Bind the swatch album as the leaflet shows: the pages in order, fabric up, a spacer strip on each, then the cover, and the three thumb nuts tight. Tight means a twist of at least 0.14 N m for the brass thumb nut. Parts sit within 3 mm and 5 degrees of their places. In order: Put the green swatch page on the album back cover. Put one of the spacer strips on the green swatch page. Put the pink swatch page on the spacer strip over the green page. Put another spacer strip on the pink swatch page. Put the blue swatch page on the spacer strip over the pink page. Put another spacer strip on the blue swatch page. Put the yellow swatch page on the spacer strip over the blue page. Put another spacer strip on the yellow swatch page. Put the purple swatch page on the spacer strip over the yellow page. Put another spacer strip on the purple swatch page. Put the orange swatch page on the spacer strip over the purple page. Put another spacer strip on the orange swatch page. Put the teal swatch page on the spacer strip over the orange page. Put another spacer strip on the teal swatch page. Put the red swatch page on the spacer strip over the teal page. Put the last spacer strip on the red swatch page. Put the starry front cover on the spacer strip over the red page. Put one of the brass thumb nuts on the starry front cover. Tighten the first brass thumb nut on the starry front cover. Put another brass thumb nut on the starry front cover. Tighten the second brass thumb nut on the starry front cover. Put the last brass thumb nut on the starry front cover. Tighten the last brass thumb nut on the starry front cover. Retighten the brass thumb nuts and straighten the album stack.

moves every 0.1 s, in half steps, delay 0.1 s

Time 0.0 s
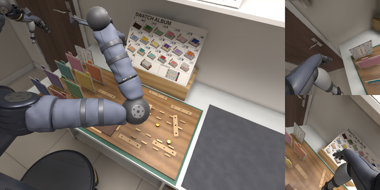C549 R470604404500600500524500597096t515488623i521606624m504606625r487607622l472604602e499606327 L365616455500600500476500403096t515512623i521394624m504394625r487393622l472396602e300621421

hold
R500494500 L500494500
R500480500e500482502 L500480500e500482500
R500464500e500464500 L500464500e500464500
R498454500e500456500 L500454498e500456500
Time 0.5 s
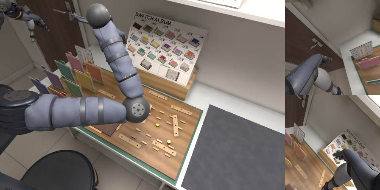C549 R471601404500600500524500597096t515488623i521606624m504606625r487607622l472604602e498605328 L365613455500600500476500403096t515512623i521394624m504394625r487393622l472396602e300619421

R498452498e500456502 L498454498e500456500
R500458500e500458498 L500460500e498458500
R500474500e501468494 L500474500e496470497
Re501486494
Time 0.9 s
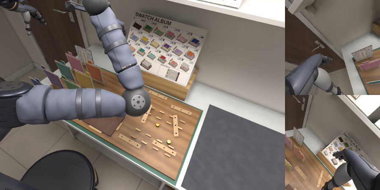C549 R470592404500600500524500597096t515488623i521606624m504606625r487607622l472604602e498595328 L365604455500600500476500403096t515512623i521394624m504394625r487393622l472396602e300610421

hold
hold
hold
hold
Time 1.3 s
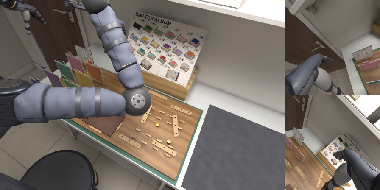C549 R470592404500600500524500597096t515488623i521606624m504606625r487607622l472604602e499593327 L365603455500600500476500403096t515512623i521394624m504394625r487393622l472396602e300608421

B500500501
B500500506
B500500514
B500500523
R497500504 L496500501 B500500532
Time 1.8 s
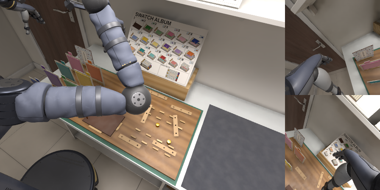C549 R469592406500600500522500597096t515488623i521606624m504606625r487607622l472604602e498593330 L362603455500600500478500403096t515512623i521394624m504394625r487393622l472396602e298608420

B500500540
B500500546
R496498499 L498500500 B500500553
L498500500 B500500559
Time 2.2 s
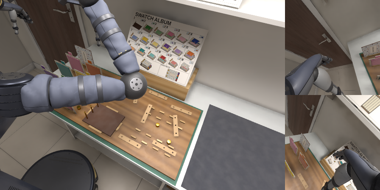C549 R457592418500600500511500599096t515488623i521606624m504606625r487607622l472604602e495593346 L346603455500600500489500401096t515512623i521394624m504394625r487393622l472396602e286608412

R498500500 B500500565
B500500570
B500500574
R498498500 L498500498 B500500577
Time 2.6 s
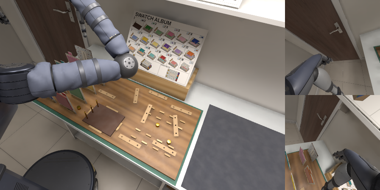C549 R435592435500600500492500600096t515488623i521606624m504606625r487607622l472604602e486593372 L318603450500600500508500400096t515512623i521394624m504394625r487393622l472396602e267608396

B500500580
B500500582
L498498500 B500500583
B500500583
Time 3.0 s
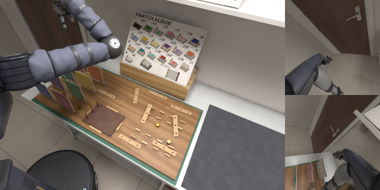C549 R403592450500600500468500595096t515488623i521606624m504606625r487607622l472604602e468593401 L287603436500600500532500405096t515512623i521394624m504394625r487393622l472396602e250609372

B500500582
B500500580
B500500578
B500500575
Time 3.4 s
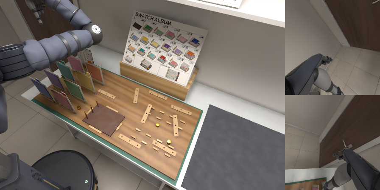C549 R368592457500600500446500584096t515488623i521606624m504606625r487607622l472604602e443593425 L258603414500600500554500416096t515512623i521394624m504394625r487393622l472396602e239608344

B500500570
B500500565
L502500500 B500500559
R502500500 B500500553
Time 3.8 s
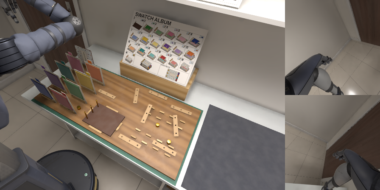C549 R337591455500600500429500571096t515488623i521606624m504606625r487607622l472604602e417593440 L239603390500600500571500429096t515512623i521394624m504394625r487393622l472396602e235608317

B500500546
R502500500 B500500538
L502500502 B500500531
R504500501 B500500523
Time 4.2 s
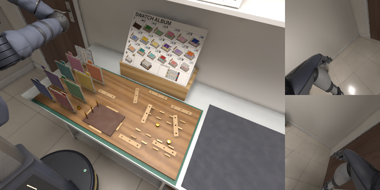C549 R317591451500600500420500560096t515488623i521606624m504606625r487607622l472604602e398593447 L229603373500600500580500440096t515512623i521394624m504394625r487393622l472396602e235608300

B500500514
L502498502 B500500506
B495500501
B487500500
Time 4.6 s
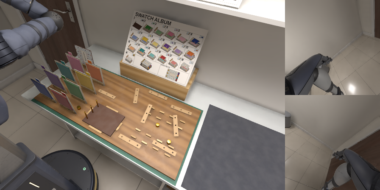C549 R310592449500600500417500556096t515488623i521606624m504606625r487607622l472604602e393593449 L226603367500600500583500444096t515512623i521394624m504394625r487393622l472396602e237608294

L504498497 B476500499
B466500499
B457500500
R506496497 B450500500
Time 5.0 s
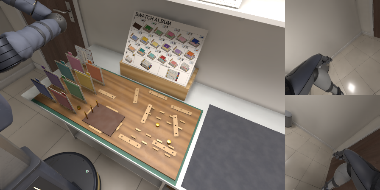C549 R320592442500600500417501556096t515488623i521606624m504606625r487607622l472604602e404593441 L236603360500600500583500444096t515512623i521394624m504394625r487393622l472396602e248608286

B443500500
B438500500
B434500500
B432500500
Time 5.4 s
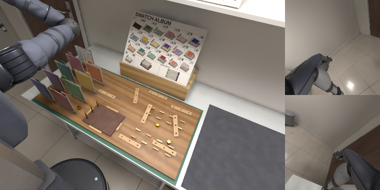C549 R338592430500600500417500556096t515488623i521606624m504606625r487607622l472604602e420593430 L254603348500600500583500444096t515512623i521394624m504394625r487393622l472396602e264608275

B432500500
B434500500
B437500500
B441500500
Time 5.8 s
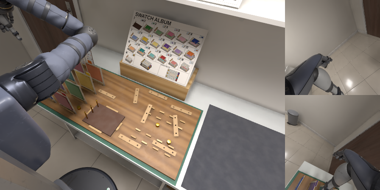C549 R363591413500600500417500556096t515488623i521606624m504606625r487607622l472604602e445593414 L279603331500600500583500444096t515512623i521394624m504394625r487393622l472396602e288608259

B447500500
B455500500
B463500500
B473500501
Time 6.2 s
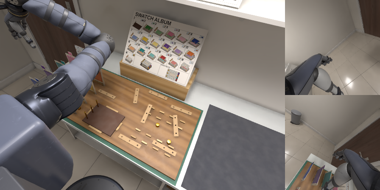C549 R383591400500600500417500556096t515488623i521606624m504606625r487607622l472604602e464593401 L298603318500600500583500444096t515512623i521394624m504394625r487393622l472396602e307608246

B483500501
B493500500
B499500496
B501500490
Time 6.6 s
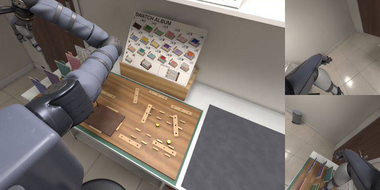C549 R389591396500600500417500556096t515488623i521606624m504606625r487607622l472604602e471593396 L305603313500600500583500444096t515512623i521394624m504394625r487393622l472396602e314608241

B500500482
B500500475
R506498499 L506498501 B500500468
B500500462
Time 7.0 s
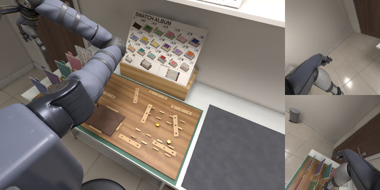C549 R395592398500600500420500560096t515488623i521606624m504606625r487607622l472604602e477593395 L307603320500600500580500440096t515512623i521394624m504394625r487393622l472396602e314608247

B500500455
B500500449
R502500500 L502498500 B500500444
R504500499 B500500439
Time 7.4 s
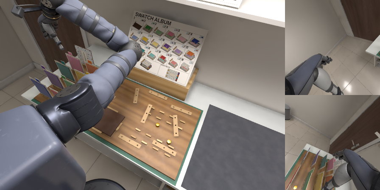C549 R414592402500600500428500570096t515488623i521606624m504606625r487607622l472604602e495593388 L316603337500600500572500430096t515512623i521394624m504394625r487393622l472396602e313608264

B500500434
B500500430
L500500500 B500500426
B500500423
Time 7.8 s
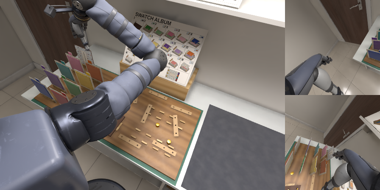C549 R447592404500600500446500584096t515488623i521606624m504606625r487607622l472604602e525593369 L337603362500600500554500416096t515512623i521394624m504394625r487393622l472396602e318608295

L502500500 B500500420
R502500498 B500500418
B500500416
B500500416
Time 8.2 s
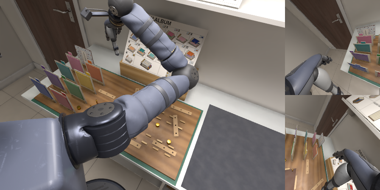C549 R477592398500600500465500594096t515488623i521606624m504606625r487607622l472604602e544593351 L361603381500600500535500406096t515512623i521394624m504394625r487393622l472396602e327608316

B500500416
B500500416
R500498500 B500500417
B500500419
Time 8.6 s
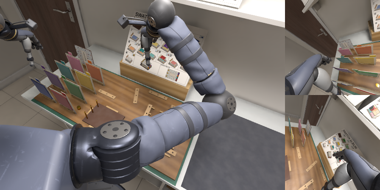C549 R515592381500600500492500600096t515488623i521606624m504606625r487607622l472604602e567593313 L398603397500600500507500400096t515512623i521394624m504394625r487393622l472396602e350608347

B500500421
B500500424
B500500427
B500500432
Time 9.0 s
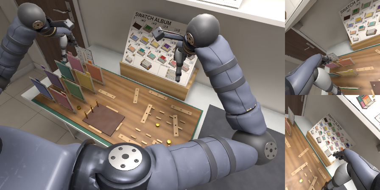C549 R538592363500600500513500599096t515488623i521606624m504606625r487607622l472604602e575593289 L428603402500600500487500401096t515512623i521394624m504394625r487393622l472396602e367608361

B500500436
R498500500 B500500442
B500500447
L496500499 B500500453
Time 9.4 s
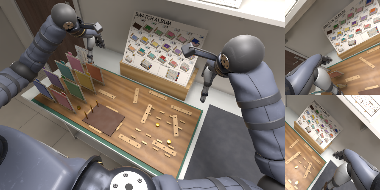C549 R557592341500600500532500595096t515488623i521606624m504606625r487607622l472604602e578593262 L456603401500600500468500405096t515512623i521394624m504394625r487393622l472396602e388608373

R498500502 B500500459
B500500465
R498498502 B500500472
B500500479
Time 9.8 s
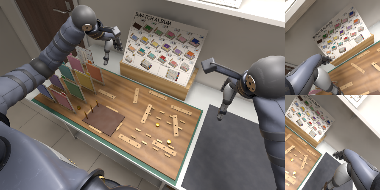C549 R566592325500600500544500590096t515488623i521606624m504606625r487607622l472604602e577593244 L473603398500600500456500410096t515512623i521394624m504394625r487393622l472396602e403608379

L498500502 B500500486
R498500502
hold
L498500502
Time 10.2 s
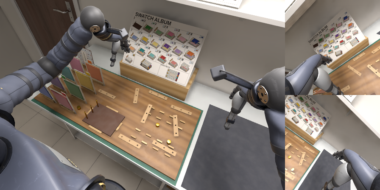C549 R569592319500600500548500588096t515488623i521606624m504606625r487607622l472604602e576593238 L480603396500600500452500412096t515512623i521394624m504394625r487393622l472396602e408608380

hold
hold
hold
hold
R496502501500500502500
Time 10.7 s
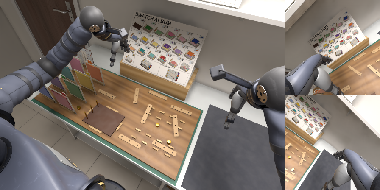C549 R568592319500600500548500588096t515488623i521606624m504606625r487607622l472604602e576593238 L479603396500600500452500412096t515512623i521394624m504394625r487393622l472396602e408608380

R489504507501500508500
R482508512504500515500e500500498
R474510517505500521500e499494490
R465510520506502529500e499494492
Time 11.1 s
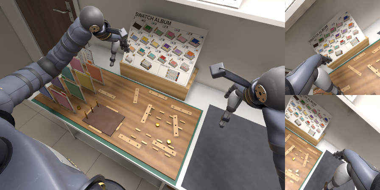C549 R565593321492600501548502588096t515488623i521606624m504606625r487607622l472604602e576593238 L479603396500600500452500412096t515512623i521394624m504394625r487393622l472396602e408609380

R455512522507502537500e499496494
R446514525508504545500e499500490
R442508527507508553500e499498490
R436502528506512561500e499500492
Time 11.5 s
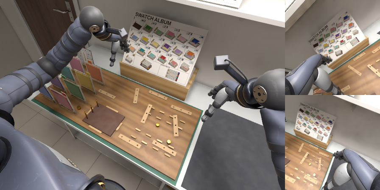C549 R554595326463593507548513587096t515488623i521606624m504606625r487607622l472604602e576593237 L479603396500600500452500412096t515512623i521394624m504394625r487393622l472396602e407608380

R432496527503516571500e499500494
R434488527497522580500e499498490
R442476529494526588500e498496488
R451466532489532595500e498496488
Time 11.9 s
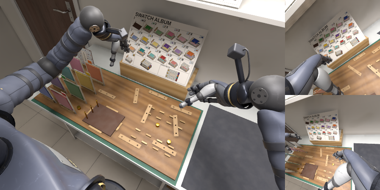C549 R538592333421560515545540580096t515488623i521606624m504606625r487607622l472604602e576592235 L479603396500600500452500412096t515512623i521394624m504394625r487393622l472396602e408609380

R467458536482536603500e498494486
R487450541477540610500e498496486
R510444546472544615500e498494488
R536444551470546621500e498498488
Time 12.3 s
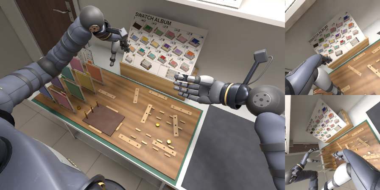C549 R531580342407493536518577561096t515488623i521606624m504606625r487607622l472604602e575591233 L479603396500600500452500412096t515512623i521394624m504394625r487393622l472396602e408608380

R560448552467548627500e498498488
R582464553462546630500e499498494
R600482550460546634500e499500494
R615508544462546636500e499498494
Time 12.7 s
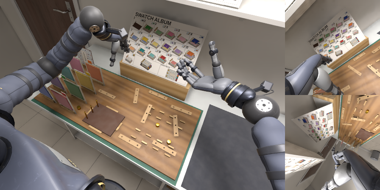C549 R548568355463441572456579542096t515488623i521606624m504606625r487607622l472604602e575591231 L479603396500600500452500412096t515512623i521394624m504394625r487393622l472396602e408608380

R623538535462546636500
R622564524462546634500
R614588511464548632500
R601608497467548627500
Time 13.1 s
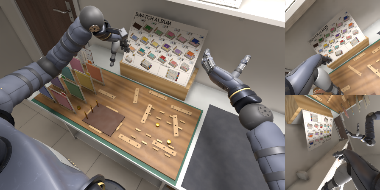C549 R577579363543471585416522550096t515488623i521606624m504606625r487607622l472604602e575591230 L479603396500600500452500412096t515512623i521394624m504394625r487393622l472396602e408608380

R583620485470550621500
R564626472470552615500
R545628462472552607500
R528622453475552598500e500498500
